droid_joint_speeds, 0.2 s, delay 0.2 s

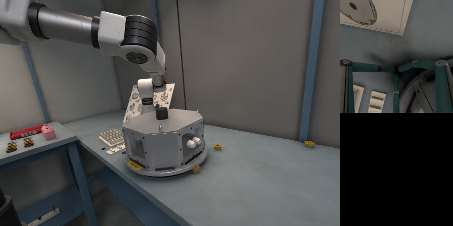R joints 61 66 -85 81 -98 65 -27, 497 -416 -14, 3 2 -100, -72 -69 -3, 13, tips 0 -11 167, 11 6 167, -13 7 168. Torso joints 423. Base. Camera -237 -728 328, 94 25 -25, 23 -97 -10

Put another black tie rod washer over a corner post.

[0.31, 0.15, 0.18, 0.15, 0.10, 0.48, 0.11, 1.00, 0.000, 0.010, -0.007, -0.010, -0.005, -0.008, 0.010, -0.007, -0.005, 0.000, 0.000, 0.000, 0.00]
